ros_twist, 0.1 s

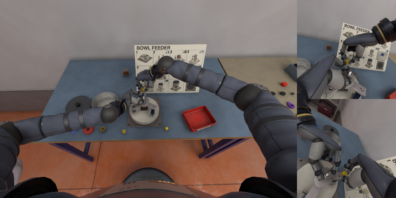R 564 27 145, 0 0 -100, 48 88 0, 8, tips 16 35 124, 24 59 125, 6 57 124, -10 43 56, -22 42 51. L 504 30 134, 23 -74 -63, -96 -28 -2, 9, tips 16 -31 124, 24 -54 125, 8 -55 124, -10 -42 56, -22 -42 51. Base. Head 0 55. Camera 119 0 679, 58 0 -82, 0 -100 0

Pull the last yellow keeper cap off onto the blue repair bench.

right_twist: {linear: {x: 0.002, y: -0.003, z: 0.007}, angular: {x: 0.00, y: 0.00, z: 0.00}}
right_gripper: {position: 0.000}
right_thumb: {thumb_x: 0.000, thumb_y: 0.000, thumb_z: 0.000}
right_index: {index_x: 0.000, index_y: 0.000, index_z: 0.000}
right_middle: {middle_x: 0.000, middle_y: 0.000, middle_z: 0.000}
right_ring: {ring_x: 0.000, ring_y: 0.000, ring_z: 0.000}
right_little: {little_x: 0.000, little_y: 0.000, little_z: 0.000}
left_twist: {linear: {x: 0.000, y: 0.000, z: 0.000}, angular: {x: 0.00, y: 0.00, z: 0.00}}
left_gripper: {position: 0.000}
left_thumb: {thumb_x: 0.000, thumb_y: 0.000, thumb_z: 0.000}
left_index: {index_x: 0.000, index_y: 0.000, index_z: 0.000}
left_middle: {middle_x: 0.000, middle_y: 0.000, middle_z: 0.000}
left_ring: {ring_x: 0.000, ring_y: 0.000, ring_z: 0.000}
left_little: {little_x: 0.000, little_y: 0.000, little_z: 0.000}
cmd_vel: {linear: {x: 0.000, y: 0.000}, angular: {z: 0.00}}
head: {pan: 0.00, tilt: 0.00}
